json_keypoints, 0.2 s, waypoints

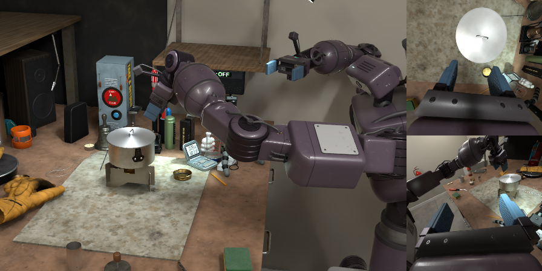R 449 -215 355, 54 84 -7, 84 -54 -1, 94. L 819 43 274, 44 -3 -90, -8 -100 0, 62. Camera 456 1492 805, 13 -92 -38, -99 -16 3
{"right": {"points": [384.0, -315.9, 363.5, 400.7, -184.3, 355.9, 496.6, -246.0, 354.5]}, "left": {"points": [765.4, 46.5, 381.1, 815.4, 1.4, 273.5, 822.0, 83.6, 273.7]}}

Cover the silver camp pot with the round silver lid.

{"right": {"points": [384.4, -316.1, 363.1, 401.2, -184.5, 355.5, 497.0, -246.2, 354.0]}, "left": {"points": [755.0, 50.5, 383.6, 804.1, 5.5, 275.6, 810.7, 87.7, 275.7]}}
